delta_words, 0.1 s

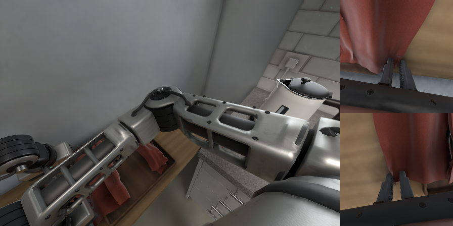R -220 437 16, -6 100 6, 69 -1 72, 15. L -363 435 182, -22 93 28, -79 0 -62, 14. Base. Head -22 45. Camera 450, 0 71 71, 100 0 0

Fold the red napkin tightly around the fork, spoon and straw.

R down 3 away 1 tipaway 0 close 3 L left 1 down 3 ccw 1 close 3 B500500500 E500500
